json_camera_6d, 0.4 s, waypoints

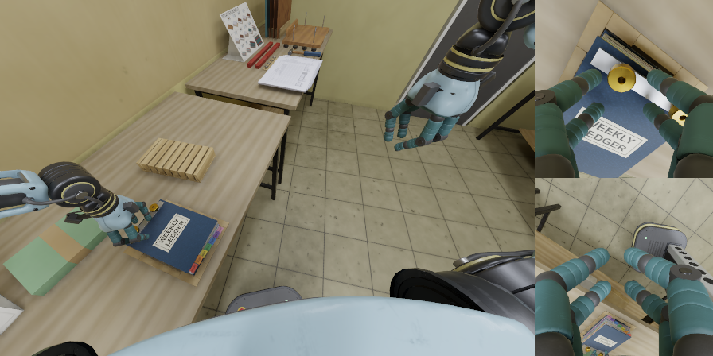R 290 -80 377, 0 60 80, 34 76 -56, 12, tips 18 -21 131, 19 8 131, -19 8 131, -19 -21 131. L -364 143 508, 0 59 80, -25 -78 58, 40, tips 19 29 131, 19 -28 131, -19 -28 131, -19 28 131. Base. Camera 571, 0 -59 -80
{"right": {"position": [0.290, -0.080, 0.377], "rotation": [0.941, -0.269, 0.204, 0.337, 0.756, -0.561], "gripper": 0.012, "thumb": [0.018, -0.021, 0.131], "index": [0.019, 0.008, 0.131], "middle": [-0.019, 0.008, 0.131], "ring": [-0.019, -0.021, 0.131]}, "left": {"position": [-0.364, 0.143, 0.508], "rotation": [-0.969, 0.199, -0.149, -0.249, -0.779, 0.576], "gripper": 0.040, "thumb": [0.019, 0.029, 0.131], "index": [0.019, -0.028, 0.131], "middle": [-0.019, -0.028, 0.131], "ring": [-0.019, 0.028, 0.131]}, "base": [0.000, 0.000, 0.000]}

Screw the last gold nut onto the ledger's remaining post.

{"right": {"position": [0.290, -0.080, 0.377], "rotation": [0.941, -0.269, 0.204, 0.337, 0.755, -0.562], "gripper": 0.014, "thumb": [0.018, -0.021, 0.131], "index": [0.019, 0.008, 0.131], "middle": [-0.019, 0.008, 0.131], "ring": [-0.019, -0.021, 0.131]}, "left": {"position": [-0.376, 0.134, 0.515], "rotation": [-0.364, 0.747, -0.556, -0.932, -0.291, 0.219], "gripper": 0.041, "thumb": [0.019, 0.029, 0.131], "index": [0.019, -0.029, 0.132], "middle": [-0.019, -0.028, 0.131], "ring": [-0.019, 0.028, 0.131]}, "base": [0.000, 0.000, 0.000]}
